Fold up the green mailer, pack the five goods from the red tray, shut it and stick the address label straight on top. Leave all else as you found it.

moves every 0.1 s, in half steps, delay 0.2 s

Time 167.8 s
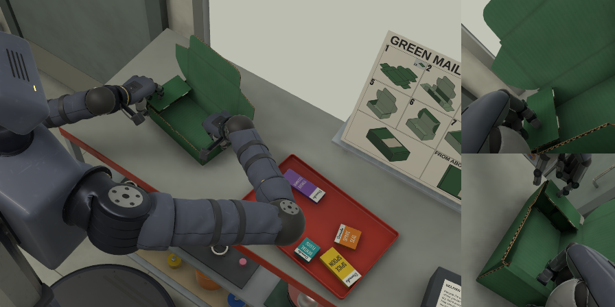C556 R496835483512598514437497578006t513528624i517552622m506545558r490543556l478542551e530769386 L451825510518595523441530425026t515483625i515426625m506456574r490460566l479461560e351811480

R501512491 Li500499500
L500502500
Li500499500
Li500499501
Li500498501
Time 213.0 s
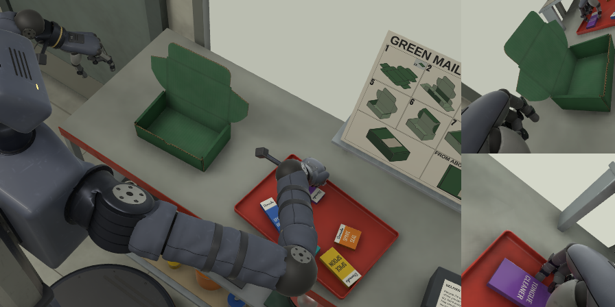C556 R553838451500600500565500576023t515520624i515573626m506544574r490540566l478539559e532760357 L415801519516599502402517486041t515491625i515415625m506456574r490460566l479461559e306752499

Rt501508498i502487497m500500497r500500497l501500497
Rt501513497i501486497
Ri501488498m500500497r500500497l501501497
Rt501515497i501487497m500500497r500500497l501501497
Rm500500497
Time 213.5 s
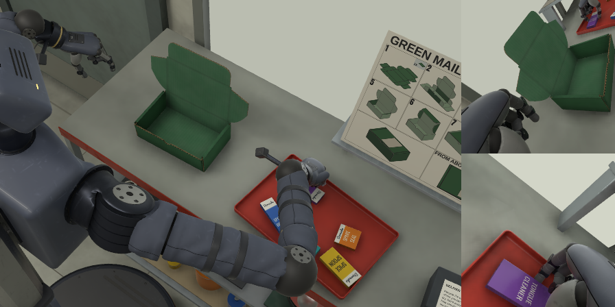C556 R553838450500600500565500576022t515520624i516570625m506544572r490540563l479539557e532760357 L415801519516599502402517486041t515491625i515415625m506456574r490460566l479461559e306752499

Ri502486497m500500497r500500497l500500498
Rm500500497r500500497l500500498
hold
R497492499m500500497r499501498l500501498
R497456499
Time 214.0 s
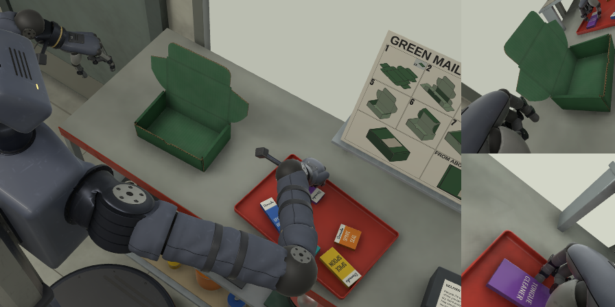C556 R553838450500600500565500576021t515521624i515570625m506544567r491540559l479540553e532760357 L415801519516599502402517486041t515491625i515415625m506456574r490460566l479461559e306752499

R497418499
R485402506500498500500m500501498r500501499l500501499e505460485
R468406517498496501500
R442426534498496501500
R419450545500496500500r500501499
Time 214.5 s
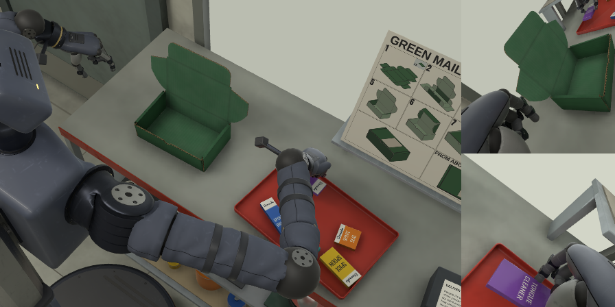C556 R552824451500600500564500576021t515521624i515570625m506544564r490541557l478541552e533755354 L415801519516599502402517486041t515491625i515415625m506456574r490460566l479461559e306752499

R406472546500496500500
R403488543500496500500
R401498539500494500500e506516558
R401502539
R403502538498496501500
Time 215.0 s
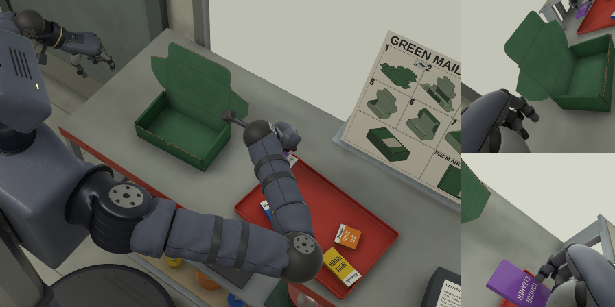C556 R531812461500600500562500579022t515521624i515570625m506545563r490542556l478542551e534755362 L415801519516599502402517486041t515491625i515415625m506456574r490460566l479461559e306752499

R401502539498494501500
R403500543500494500500
R404500546501494502500e485524588
R407502552e478520597
R409504559500496500500e469522602
